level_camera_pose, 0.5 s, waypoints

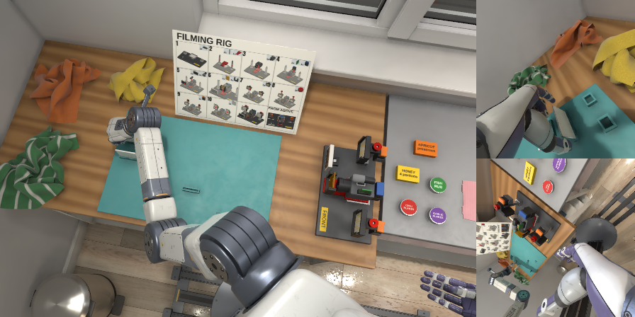R 455 860 -13, -94 -4 33, 4 97 24, 96, tips 15 -12 123, 21 106 124, 4 106 125, -13 107 122, -28 104 102. L -351 1064 430, 0 100 0, 98 0 -18, 54, tips 15 0 124, 15 -94 125, 7 -44 74, -10 -40 66, -21 -39 59. Base. Camera 1139, 0 95 31, 100 0 0
R614715247406496533504597524096t500500500i500500500m500500500r500500500l500500500 L412766357500600500598500482054t500500500i500500500m500500500r500500500l500500500 B500500500

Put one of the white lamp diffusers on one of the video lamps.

L412766358500600500598500482042t500491500i500511500r500500499
